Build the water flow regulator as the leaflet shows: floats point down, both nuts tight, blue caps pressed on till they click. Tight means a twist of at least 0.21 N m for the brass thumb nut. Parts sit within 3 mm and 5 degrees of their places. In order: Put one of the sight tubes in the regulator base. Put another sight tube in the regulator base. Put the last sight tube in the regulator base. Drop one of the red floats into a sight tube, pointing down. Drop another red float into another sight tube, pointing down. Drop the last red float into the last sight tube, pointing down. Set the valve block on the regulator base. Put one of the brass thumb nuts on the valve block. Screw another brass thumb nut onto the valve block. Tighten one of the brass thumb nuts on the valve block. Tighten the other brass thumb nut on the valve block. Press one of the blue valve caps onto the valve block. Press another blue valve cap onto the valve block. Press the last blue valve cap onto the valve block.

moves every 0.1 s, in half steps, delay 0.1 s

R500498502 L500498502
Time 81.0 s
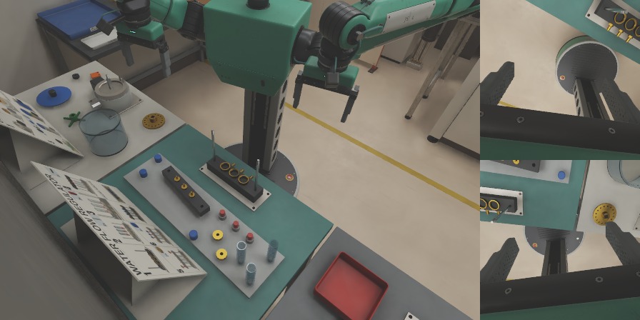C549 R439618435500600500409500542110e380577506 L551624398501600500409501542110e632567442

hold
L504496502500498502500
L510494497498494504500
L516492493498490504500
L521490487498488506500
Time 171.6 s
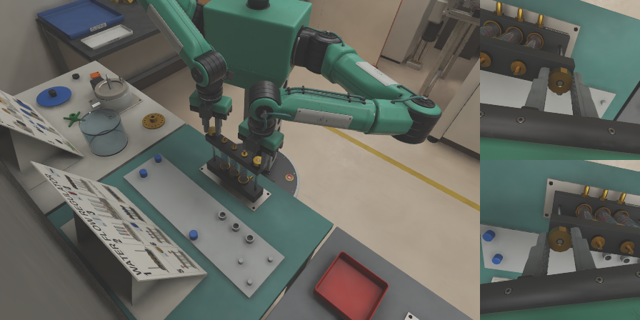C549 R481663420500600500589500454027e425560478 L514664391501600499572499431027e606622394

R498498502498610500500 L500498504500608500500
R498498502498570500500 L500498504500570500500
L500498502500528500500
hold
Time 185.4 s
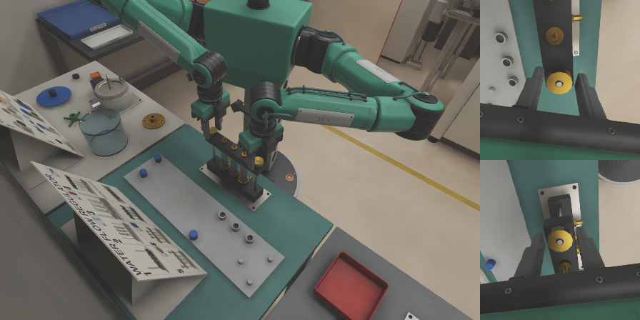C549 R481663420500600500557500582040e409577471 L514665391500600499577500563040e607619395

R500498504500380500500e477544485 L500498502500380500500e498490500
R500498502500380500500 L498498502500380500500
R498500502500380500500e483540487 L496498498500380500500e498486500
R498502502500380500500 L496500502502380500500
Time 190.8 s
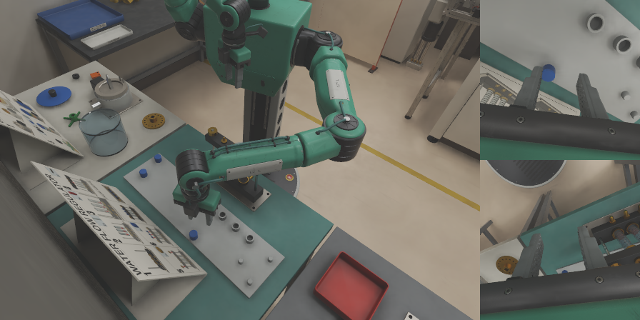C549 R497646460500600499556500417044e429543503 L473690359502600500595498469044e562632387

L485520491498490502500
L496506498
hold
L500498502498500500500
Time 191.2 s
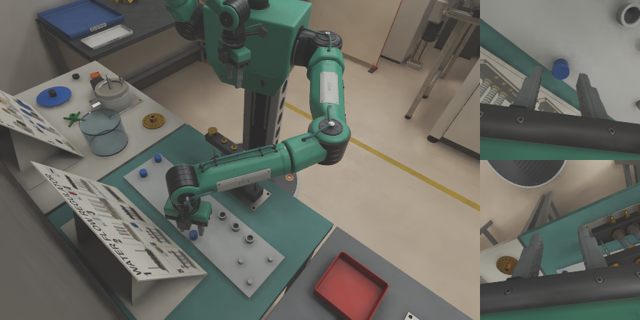C549 R497645460500600500556500417044e428543503 L469695355501600499597499478044e556636388

hold
L500500502
L502510502
L502522502
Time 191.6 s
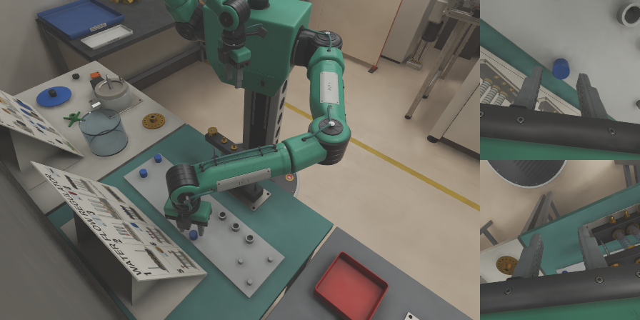C549 R497646460500600500556500417044e428543503 L469696355501600499597499478044e556636388

L500530502
L500528502
L500516502
L500504502
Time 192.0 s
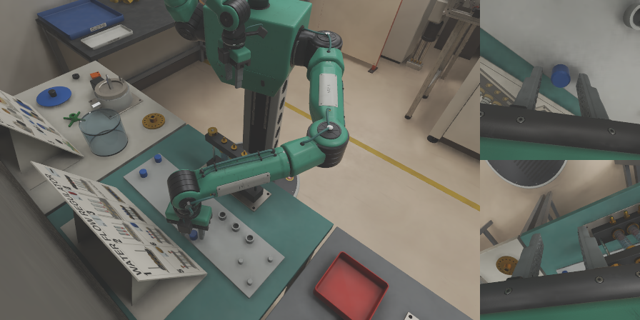C549 R497646460500600500556500417044e428543503 L469701355501600499597499478044e556639388

hold
L500498504500500500460
L500496502500500500460
L500498502500500500467
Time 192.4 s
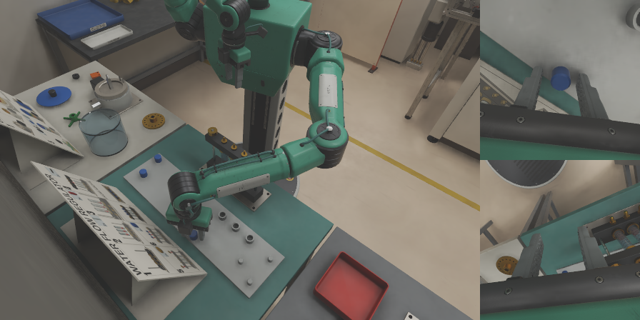C549 R497646460500600500556500417044e428543503 L469702355501600499597499478033e556639388

L500498502
hold
hold
L502476504500498500500
L502452508500496500500e500476498
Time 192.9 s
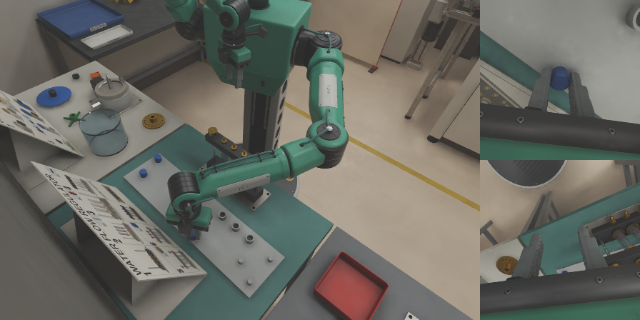C549 R497646460500600500556500417044e428543503 L469702355501600499597499478023e556639388

L507424522500490500500e514460497
Re500502494 L513410541500482500500e524454497
L522406561500470500500e532454496
L527416575500462500500
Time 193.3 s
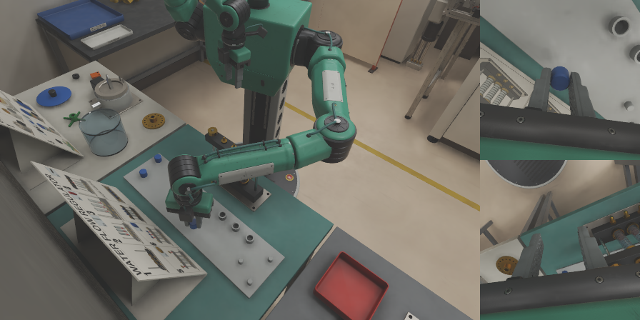C549 R497646460500600500556500417044e429543503 L470688359501600498599499485023e560632387

L531426584502458500500
L531434590502454500500
L534442594502452498500
L534448598502450498500e530472502
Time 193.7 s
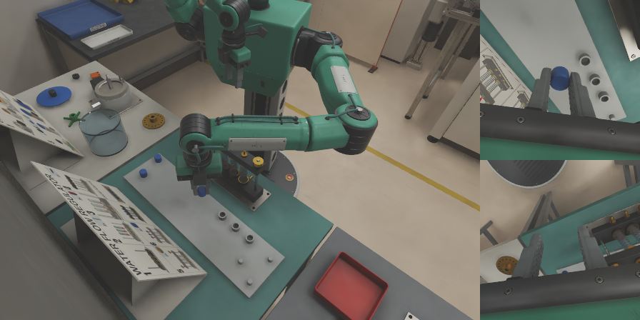C549 R497645460500600500556500417044e428544503 L477673376500600498599500515023e569624387

L534450600502448500500e530468504
L534452602502448500500e526470504
L536456602502450500500e520468507
R500498502 L534458598502452500500
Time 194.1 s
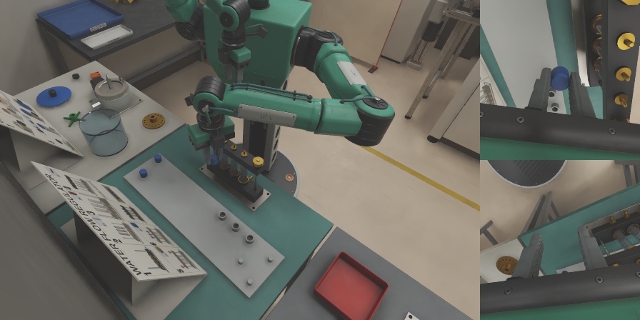C549 R497646460500600500556500417044e428543503 L484663396500600498587501550023e576618388

L527472579502460500500
L517488553502472498500
L508498528502486498500
hold
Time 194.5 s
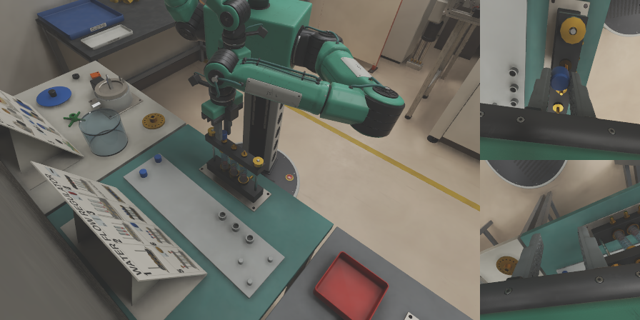C549 R497645460500600500556500417044e428543503 L490657412500600498569501572023e579613389

L500498504
hold
hold
hold
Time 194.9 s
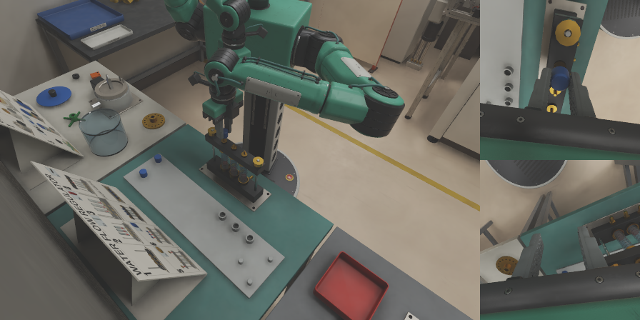C549 R497646460500600500556500417044e428543503 L490657413501600499568501574023e579612389

L498504502
L498510502
L500512502
L500512502
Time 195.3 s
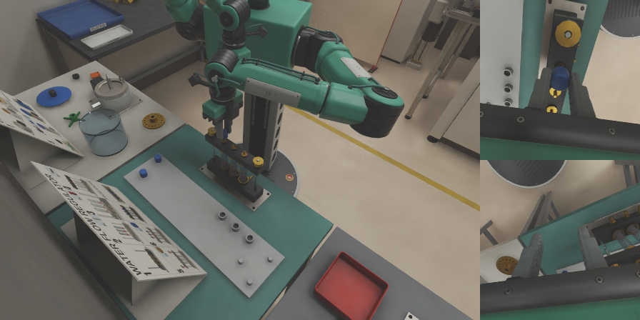C549 R497646460500600500556500417044e428543503 L490658413501600499568501574023e579613389

L500516502
L500520504
L498518504
L498514502
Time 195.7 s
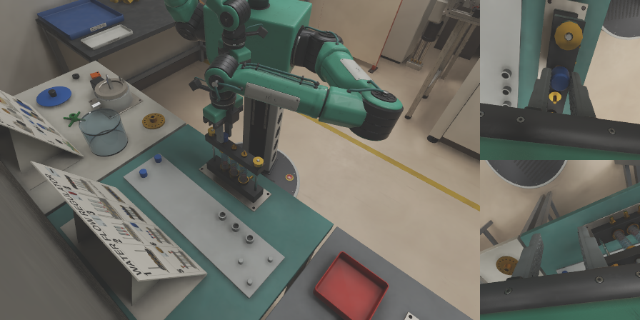C549 R497646460500600500556500417044e428543503 L490662413501600498568501574023e579615389

hold
L500512502502500500500
L500506504
L500502504
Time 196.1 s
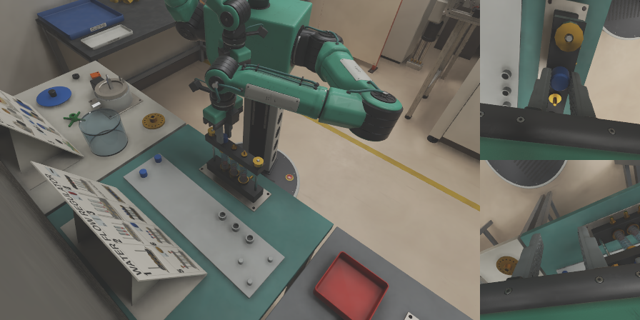C549 R497646461500600500556500417044e428543503 L490662413500600499568501574023e579616389

L500498504500500500500
L500494504
hold
hold
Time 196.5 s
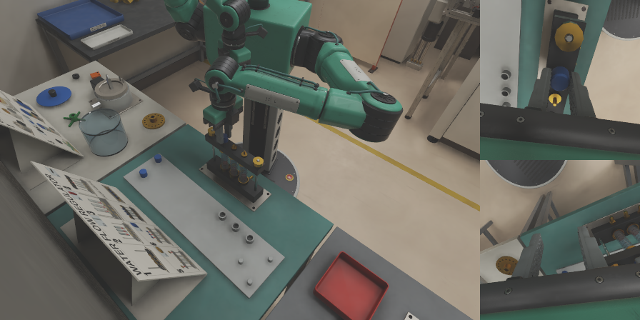C549 R497646460500600500556500417044e428543503 L490662413500600499568501574023e579616389

L500494504500500500519
hold
hold
hold
hold
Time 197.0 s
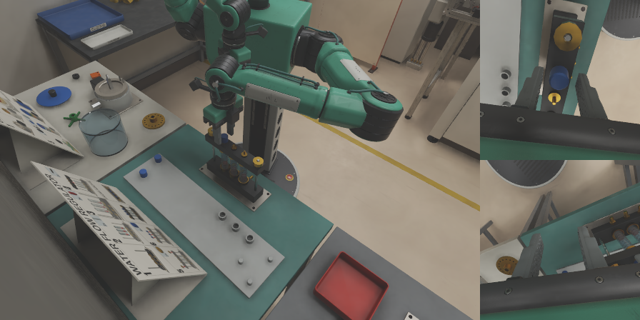C549 R497645460500600500556500417044e428543503 L490661413500600499568501574042e579615389

hold
hold
hold
L498478502
L494460502
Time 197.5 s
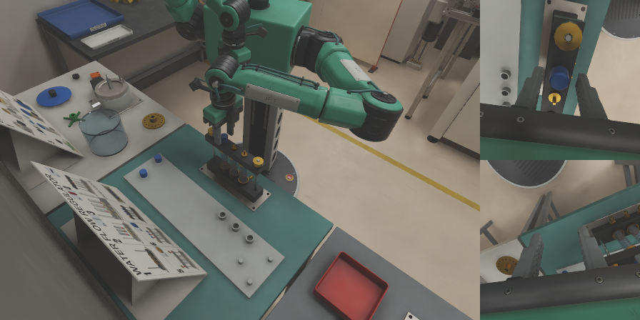C549 R497646460500600500556500417044e428543503 L490661413500600499568500574042e579615389

L475456510
L451466515e446472503
L423486521
L405510526
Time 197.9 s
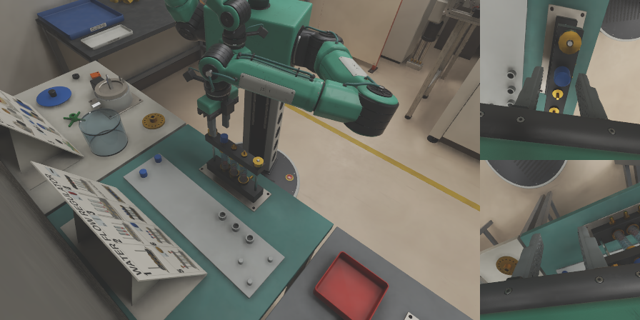C549 R497646460500600500556500417044e428543503 L485654414500600499568500574042e573611389

L398528528
L400536528
L402542528e403516516
L405548526e407520520
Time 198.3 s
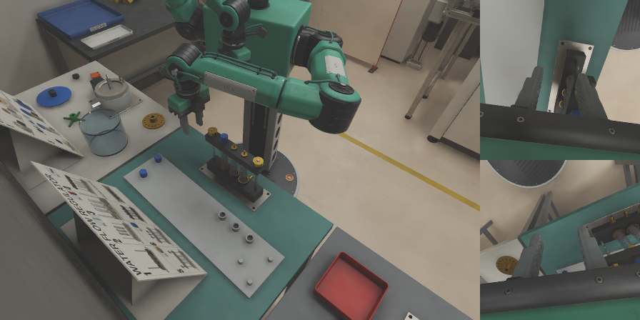C549 R496646460500600500556500417044e428543503 L464658419501600499568500574042e552612391

L409556525e409524523
L413562523e413534525
L421570521e423542525
L431580518e433548524
